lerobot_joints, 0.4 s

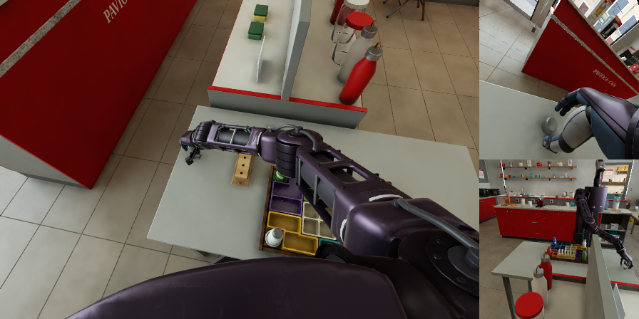R joints 53 5 -90 55 42 -33 28, 536 94 30, 0 0 -100, 76 65 0, 44, tips 13 11 105, 20 68 105, 5 68 105, -8 34 55, -18 32 50. Torso joints 846. Base. Camera 116 -11 699, 48 -7 -88, -15 -99 0
{"j1.pos": 53.2, "j2.pos": 4.9, "j3.pos": -90.0, "j4.pos": 55.1, "j5.pos": 42.5, "j6.pos": -33.1, "j7.pos": 27.7, "grip.pos": 55, "thumb_x.pos": 12.9, "thumb_y.pos": 10.8, "thumb_z.pos": 104.6, "index_x.pos": 19.8, "index_y.pos": 67.8, "index_z.pos": 105.3, "middle_x.pos": 5.2, "middle_y.pos": 67.7, "middle_z.pos": 105.5, "ring_x.pos": -8.3, "ring_y.pos": 33.8, "ring_z.pos": 55.4, "little_x.pos": -18.0, "little_y.pos": 32.3, "little_z.pos": 49.7, "t1.pos": 846.5, "forward.pos": 0.0, "left.pos": 0.0, "turn_left.pos": 0.0}

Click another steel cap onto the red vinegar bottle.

{"j1.pos": 51.6, "j2.pos": 3.4, "j3.pos": -89.8, "j4.pos": 51.1, "j5.pos": 41.7, "j6.pos": -30.1, "j7.pos": 27.2, "grip.pos": 55, "thumb_x.pos": 13.0, "thumb_y.pos": 10.3, "thumb_z.pos": 104.5, "index_x.pos": 19.8, "index_y.pos": 68.1, "index_z.pos": 105.1, "middle_x.pos": 5.2, "middle_y.pos": 67.7, "middle_z.pos": 105.5, "ring_x.pos": -8.3, "ring_y.pos": 33.7, "ring_z.pos": 55.4, "little_x.pos": -17.8, "little_y.pos": 32.3, "little_z.pos": 49.8, "t1.pos": 846.5, "forward.pos": -0.1, "left.pos": -0.2, "turn_left.pos": 0.0}
